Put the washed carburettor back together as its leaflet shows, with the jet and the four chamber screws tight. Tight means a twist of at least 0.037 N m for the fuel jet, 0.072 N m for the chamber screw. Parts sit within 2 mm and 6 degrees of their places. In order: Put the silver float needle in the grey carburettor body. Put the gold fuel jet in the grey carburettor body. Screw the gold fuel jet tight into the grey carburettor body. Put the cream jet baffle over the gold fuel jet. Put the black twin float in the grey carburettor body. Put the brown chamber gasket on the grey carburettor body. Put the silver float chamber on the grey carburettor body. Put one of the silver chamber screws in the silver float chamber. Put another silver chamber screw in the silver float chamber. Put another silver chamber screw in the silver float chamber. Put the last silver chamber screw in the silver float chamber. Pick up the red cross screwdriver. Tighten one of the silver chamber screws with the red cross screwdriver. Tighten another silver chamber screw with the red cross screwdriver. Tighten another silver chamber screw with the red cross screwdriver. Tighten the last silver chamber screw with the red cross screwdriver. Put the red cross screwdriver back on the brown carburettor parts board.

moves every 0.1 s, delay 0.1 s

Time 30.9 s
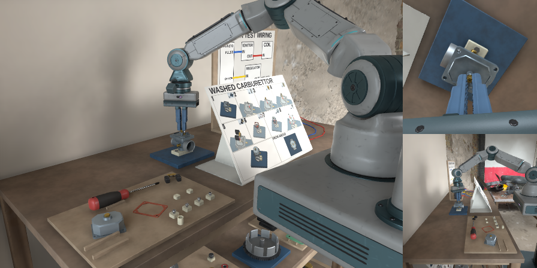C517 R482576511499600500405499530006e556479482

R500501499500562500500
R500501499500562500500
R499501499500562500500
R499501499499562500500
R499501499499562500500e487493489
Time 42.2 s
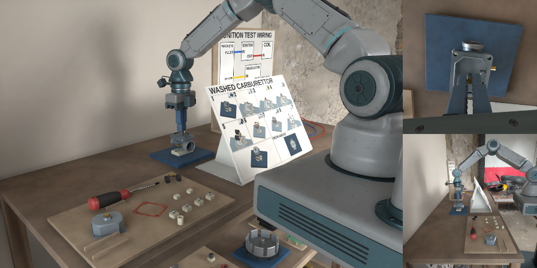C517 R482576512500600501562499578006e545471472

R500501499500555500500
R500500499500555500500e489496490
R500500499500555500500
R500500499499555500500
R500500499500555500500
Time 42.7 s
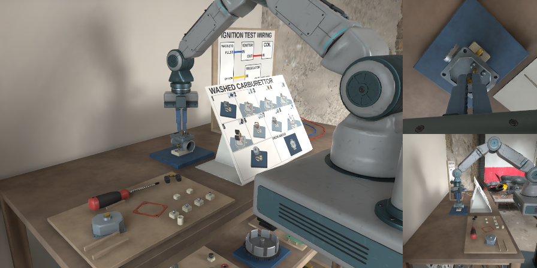C517 R483576512501600501600499494006e539468466

R499500499500555500500
R499500499500555500500
R499500499500554500500
R499500500500554500500
R499500500500554500500e489500490
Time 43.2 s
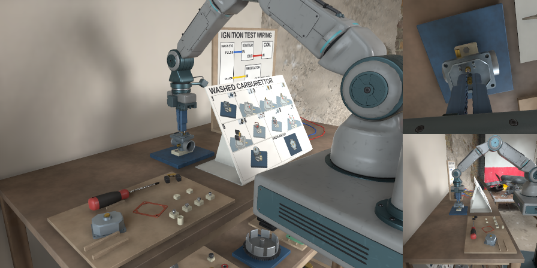C517 R483576511501600500552499415006e532467459

R499500500500549501500
R499500500501542501500
R498501500501534500500
R498501500500528500500
R498501500500522500500
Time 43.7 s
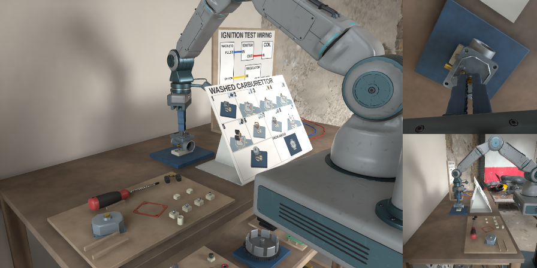C517 R483576511500600499475499403006e526467454

R498500500500517500500
R498501500500513500500
R498501500500510501500
hold
hold
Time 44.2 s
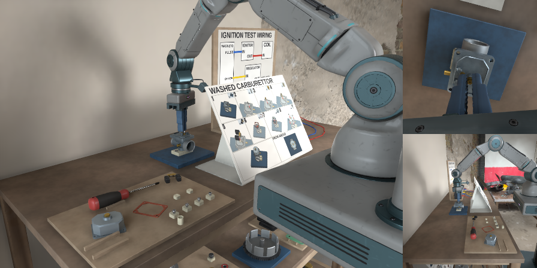C517 R482576511500600499455499411006e524468453

R499501500500500500500
hold
hold
R498501501500504500500
R498501501500509500500
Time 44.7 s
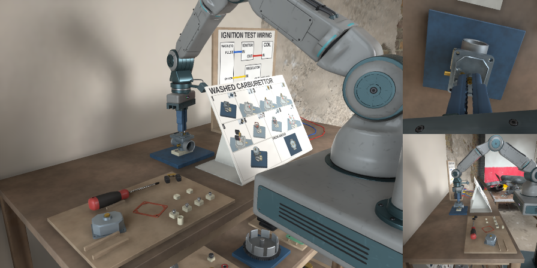C517 R482576511500600499453499412006e524468452

R498501501500511501500
R498500501501511501500
hold
hold
R498500501500500500500
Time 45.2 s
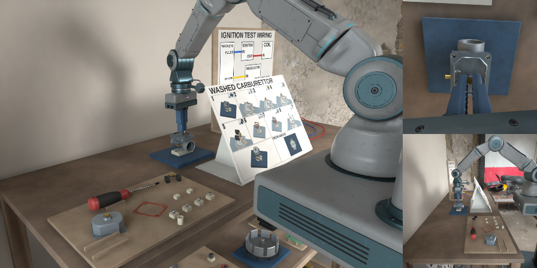C517 R482576511500600499440500420006e523468451

hold
hold
R500500500500500500500
hold
hold
hold
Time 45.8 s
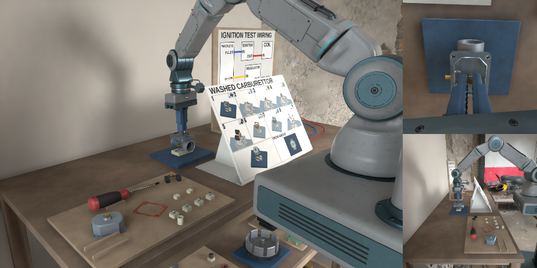C517 R482576511501600499439500421006e523468451

R500500500500499500514
R499500500500499500507
R500500501500498501500
R500500501500482501500
R500499501500461501500
R500499500500448500500
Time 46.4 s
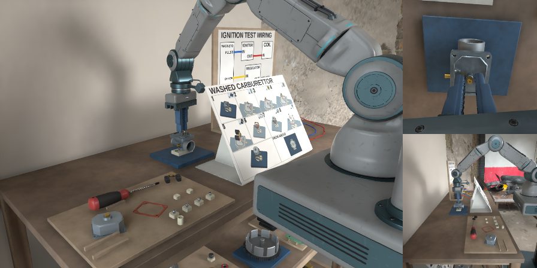C517 R482577511500600499446499416013e523468452

R500499500500444500500
R500500500500444500500
R500500500500444500500
R501499500500444500500
R501499500500444500500e517499514
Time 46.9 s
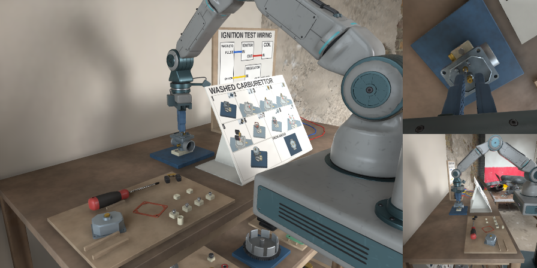C517 R482576511501600500547499412013e531467458

R500499500500444501500
R500500500500445500500
R500501500500445500500
R499501499499444500500
R500501500499444500500
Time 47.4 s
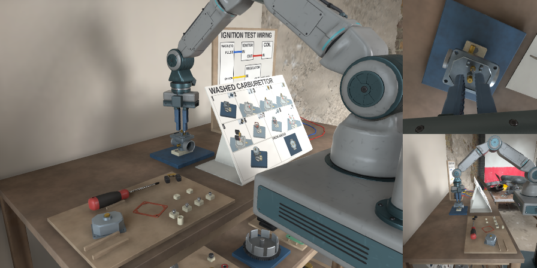C517 R482576511501600501598500479013e537467464

R500500501500444500500
R500500501500444500500
R500501500500446500500e514507514
R501502500500462500500
R501501500500483500487
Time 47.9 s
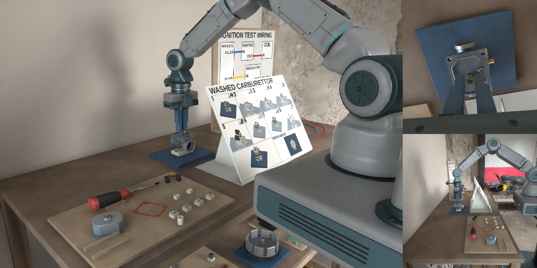C517 R482576512500600500572499570013e543470470

hold
R500500500500500500500
hold
hold
hold
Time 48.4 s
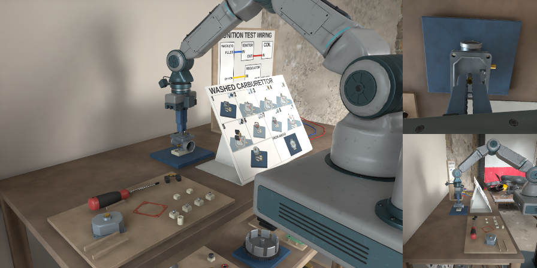C517 R482577512500600500560499580006e544470472

R500500500500505500500
R500500500500510500500
R500500500500513500500
R501500500500512500500
R501500500500507500500
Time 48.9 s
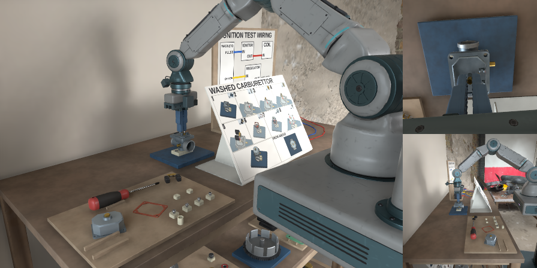C517 R482577512500600500570500571006e544470471

hold
hold
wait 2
R500500500500507500500
R501500500500513500500
R500500500500517500500
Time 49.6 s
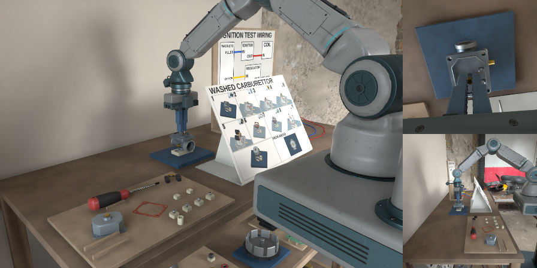C517 R482577512500600500577500564006e543470470

R500500500500517500500
R500500500500516500500
R500500500500516500500
R501500500500516500500
R501500500500517500500
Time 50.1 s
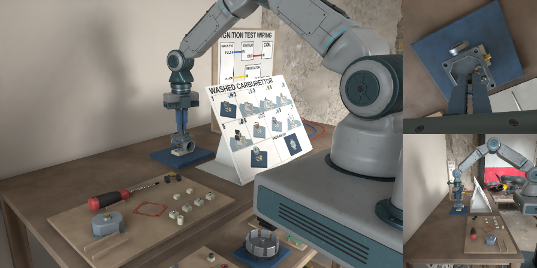C517 R482577512500600500592500539006e541469468

R501499499500517500500
R500499499500516500500
R500499500500516500500
R500499500500516500500
R500499500500516500500
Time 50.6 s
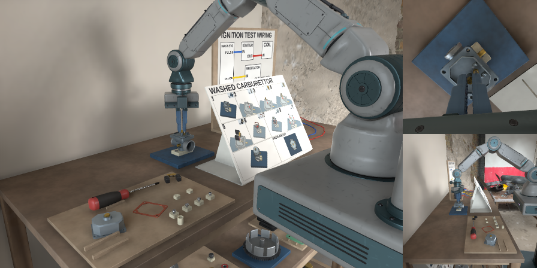C517 R483577512500600500600500508006e538468466

R500499500500517500500
R500499500500517500500
R500499500500516500500
R500499500500516500500
R500498500500515500500e498500498
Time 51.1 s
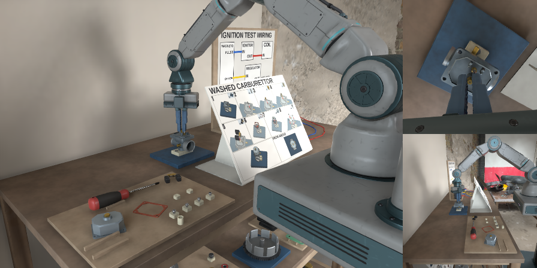C517 R483577511500600500598500479006e536467464

R500498500500510500500
hold
hold
hold
hold
R499499500500506500500
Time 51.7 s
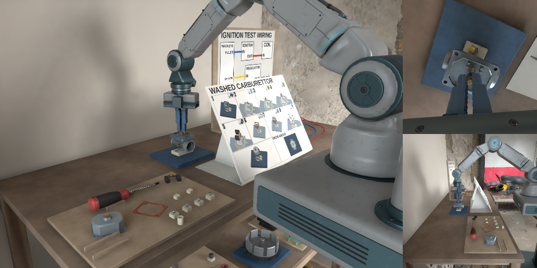C517 R483577511500600500596500471006e536467463

R499499500500513500500
R500499500500517500500
R500499500500517500500
R500499500500517500500
R500499500500516500500
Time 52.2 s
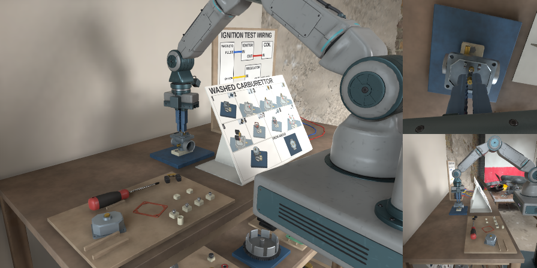C517 R483577511501600500585499447006e534467462

R500499500500516500500
R499499500500517500500
R499499500500517500500
R499499500500516500500
R499499500500516500500
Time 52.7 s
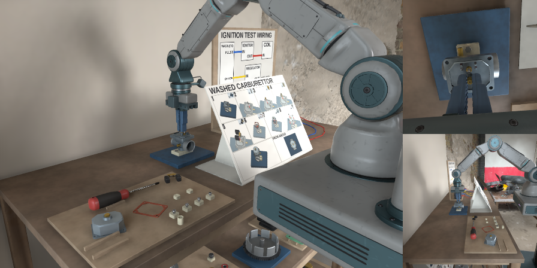C517 R483577511501600499566499425006e532467460

R499499500500516500500
R499499500501517500500
R500499500501517500500
R500499500500516501500
R500499500500516501500e500499499
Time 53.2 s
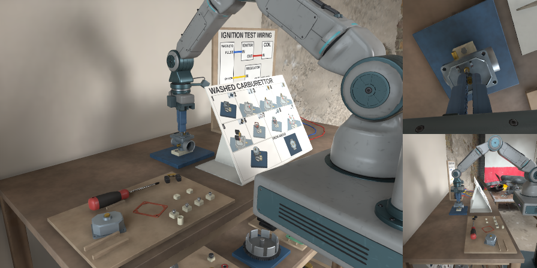C517 R483577511501600500544499410006e530467458

R500500500500516500500
R500500500500515500500
R500499500500510500500
hold
hold
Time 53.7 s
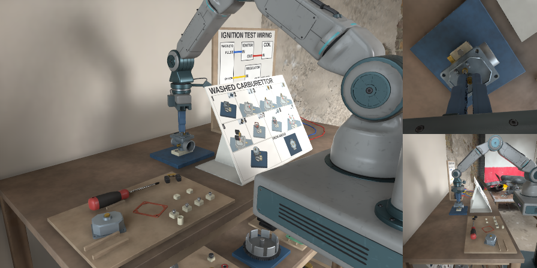C517 R483577511500600499523499403006e529467457

hold
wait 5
R500499500500500500514
R500499500500500500507
hold
hold
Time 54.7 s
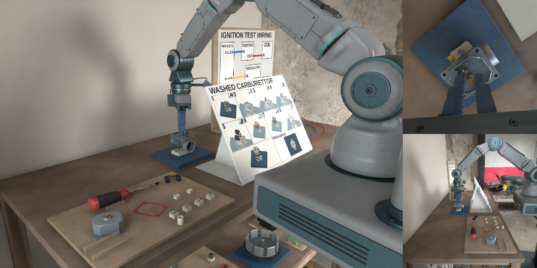C517 R482576511500600499523499403013e529467457

R501500500500489500500
R501499500500468500500
R501498500500451500500
R500498500500445500500
R500499500500444500500
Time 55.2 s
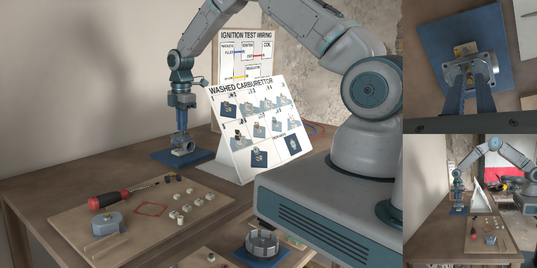C517 R483576511501600500565499424013e531467459

R500499500500444500500e516501515
R500500500500444500500
R500500500500444500500
R500501500500444500500
R500501500500444500500
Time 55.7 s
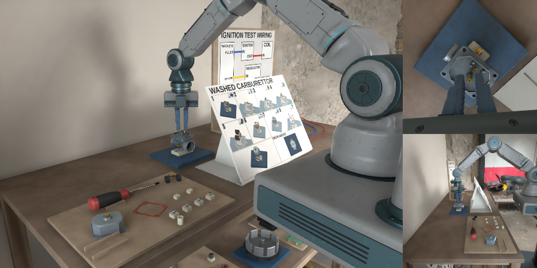C517 R483576512501600501598499522013e540468467

R500500500500444500500
R500500500499444500500
R500500500500445500500
R500501500500445500500e514509514
R500500500500444500500
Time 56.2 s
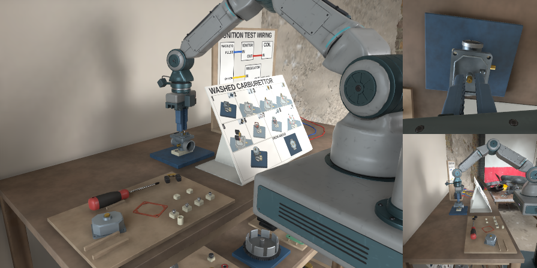C517 R482576512500600501546499589013e545470471

R500501500500444500500
R500501500500456500500
R500501499500477500500
R500500500500493500487
hold
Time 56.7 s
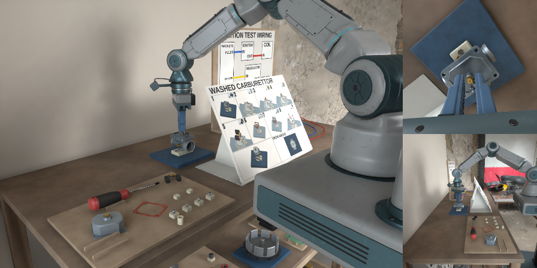C517 R482576512500600500478500597013e550474477

hold
hold
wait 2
R500500500500507500500
R500500500500513500500
R500500500500516500500
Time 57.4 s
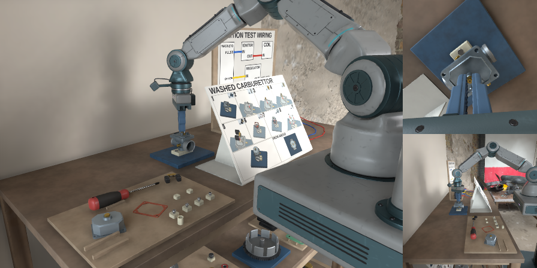C517 R482576512500600500480500598006e550474476

R499500499500517500500
R499500499500517500500
R499500500500517500500
R499500500500516500500
R500500500500516500500
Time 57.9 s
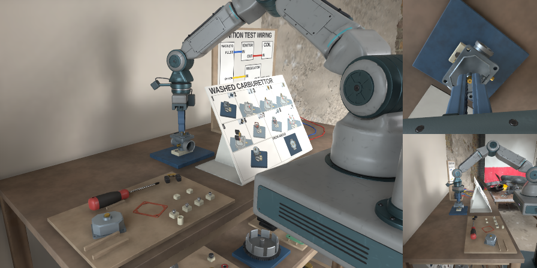C517 R482576512500600501510499600006e548472474

R500500500500516500500
R500500500500516500500
R500500500500517500500
R500500500500517500500
R500500500500516500500e499499499
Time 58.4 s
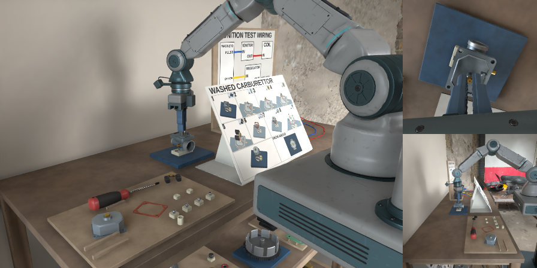C517 R482577512500600501537499593006e546471473

R500500500500516500500
R500500499500516500500
R500500499500517500500
R500500499500517500500
R500500500500515500500
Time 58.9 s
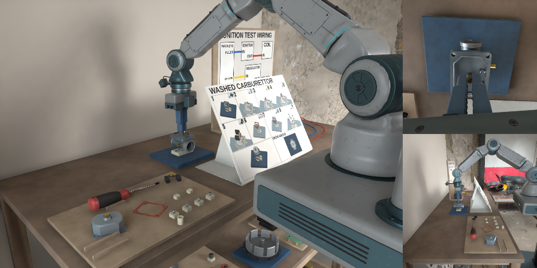C517 R482577512500600501562499578006e544470471

R500500500500509500500
R500500500500504500500
hold
hold
hold
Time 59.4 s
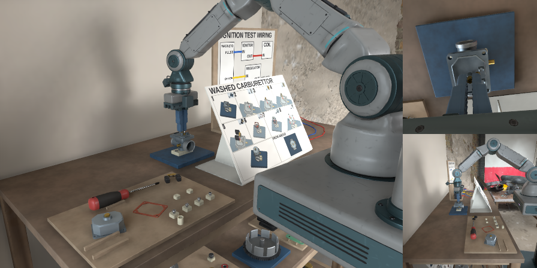C517 R482577512500600501573499568006e543469470

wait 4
R500501500500506500500
R500501500500513500500
R500501500500516500500
R500501500500517500500
R500501500500517500500
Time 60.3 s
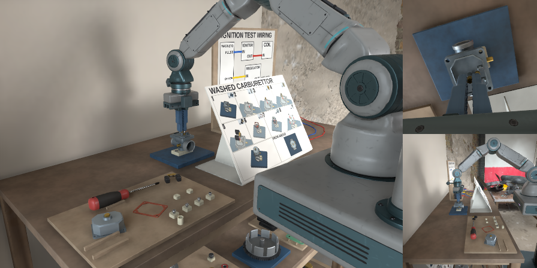C517 R482577512500600500584499555006e542469469

R500501500500517500500
R500501500500516500500
R500501500500516500500
R500501500500516500500
R500501500500517500500
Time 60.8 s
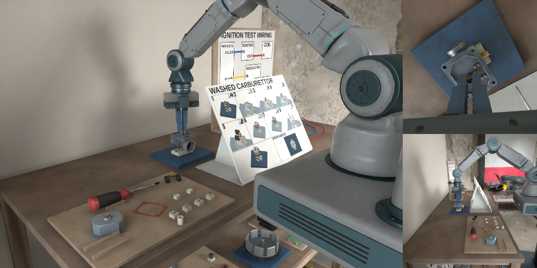C517 R483577511501600500596499528006e540468467

R500501500500517500500
R501501500500516500500
R501501500500516500500
R501501500500517500500
R501501500500517500500
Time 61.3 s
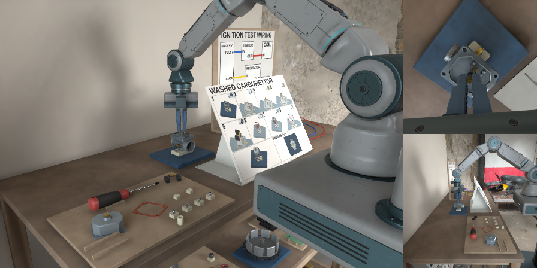C517 R483577511500600500600500497006e537467465

R500501500500516500500
R500501500500516500500e498501499
R500501500500516500500
R500501500500510500500
hold
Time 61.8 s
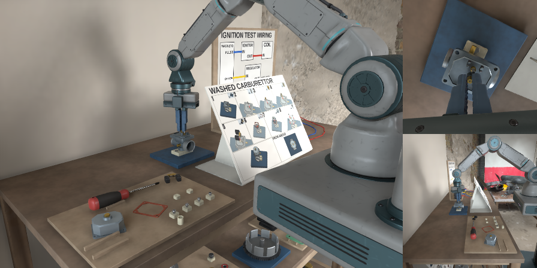C517 R483577511500600500596500472006e536467464

hold
R500501500500500500500
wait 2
R500501500500506500500
R500501500500513500500
R500501500500516500500
R500501500500516500500
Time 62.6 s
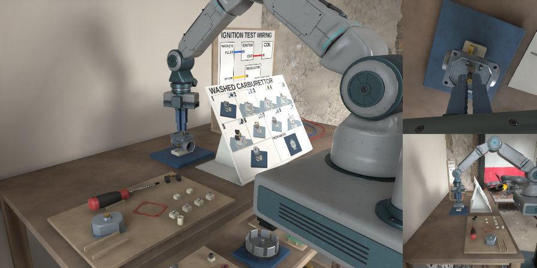C517 R483577511500600500593500463006e536467463

R500501500500517500500
R501501500500517500500
R500501500500517500500
R500500500500516500500
R500500500500512500500
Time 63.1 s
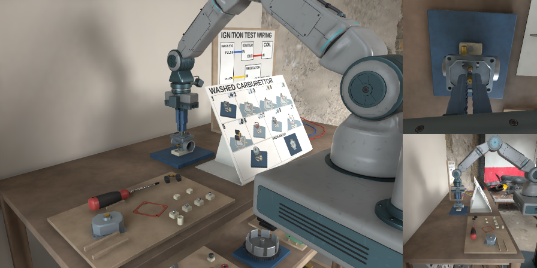C517 R483577511500600500576500435006e533467461

R500500500500508500500
R500500500500506500500
R500500500500506500500
R500500500500506500500
R500500500500505500500
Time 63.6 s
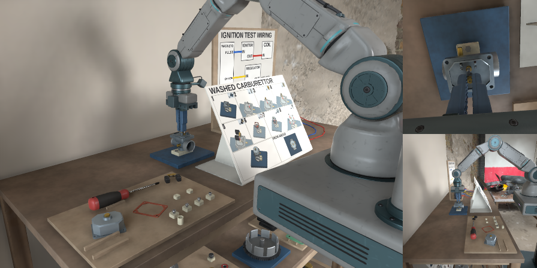C517 R483577511500600500567500426006e532467460

R500500500500505500500
R500500500500500500500
hold
hold
hold
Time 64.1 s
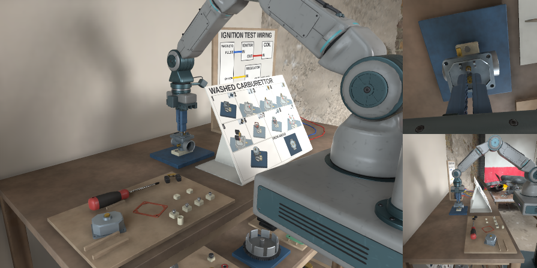C517 R483577511500600500565500424006e532467460

hold
R500500500500500500515
R500500500500500500507
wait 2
R500499500
R500494500
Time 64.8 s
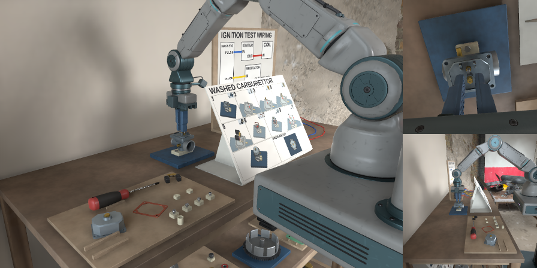C517 R483577511500600500565500424013e532467460

R500487499
R498484495500498500505
R493487489500497500508
R485496478500494500500
R477502467500491500505
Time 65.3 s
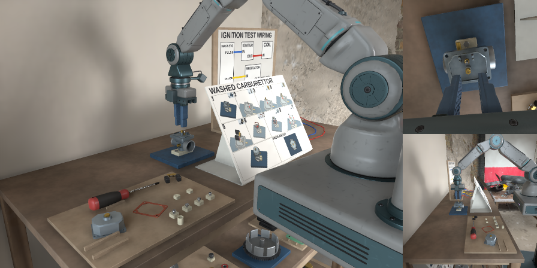C517 R481571508500600500567500426021e532463456

R473506457500489500500
R473507450500488500500
R479509446500487500500
R486510444500487500500
R493510443500487500500
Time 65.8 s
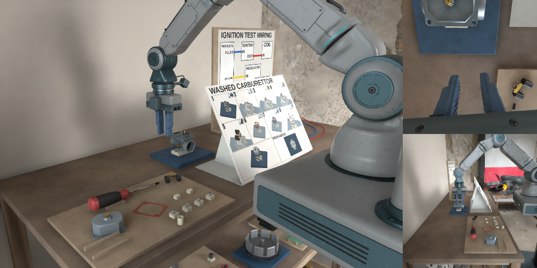C517 R470574487500600500579500439026e527461448

R498510442500487500500
R505509443500487500500e500488480
R512509445500488500500
R516508446500488500500
R516509446500487500500
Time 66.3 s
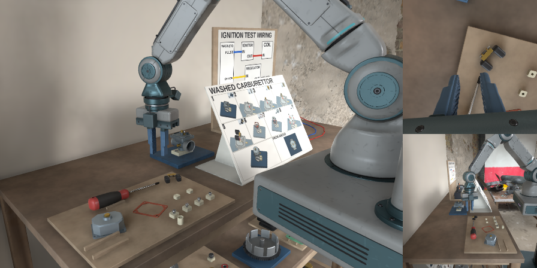C517 R470579459500600501591500458026e525455437

R516509446499487500500
R518509447499487499500
R518507447500488499500
R518506446500488500500
R517506446500488500500
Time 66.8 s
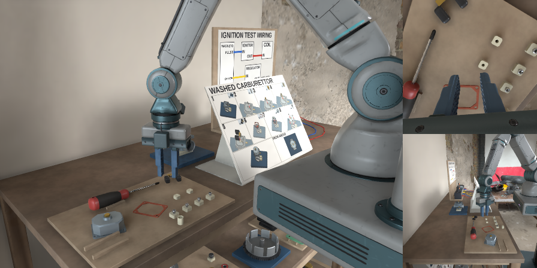C517 R479584432501600500598500480026e525450424

R518508448500488500500
R515510455500489500500
R512512466499491500500
R507515480499495499500
R504516489
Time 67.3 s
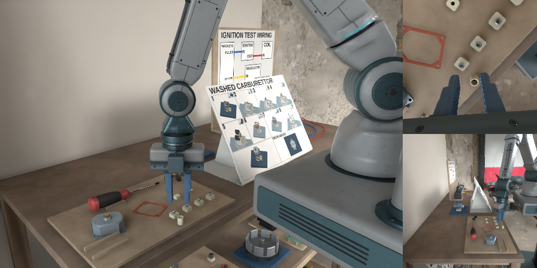C517 R487588408500600501600500499026e523449411

R501512495500500500500
hold
hold
R500500500
hold
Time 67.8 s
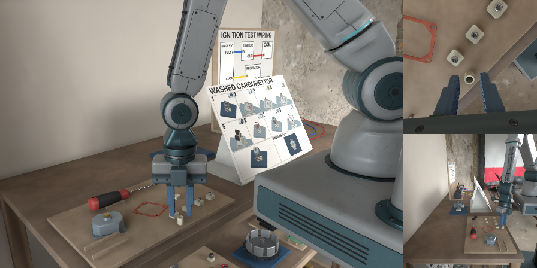C517 R488593405500600500600500501026e519452409

R500501500
R501503500
R501506500500499500500
R500507499
R499506499
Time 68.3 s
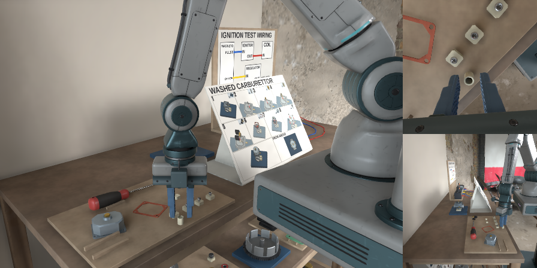C517 R488594405500600500600500501026e518453408

R500504500
hold
hold
R500499500500500500474
hold
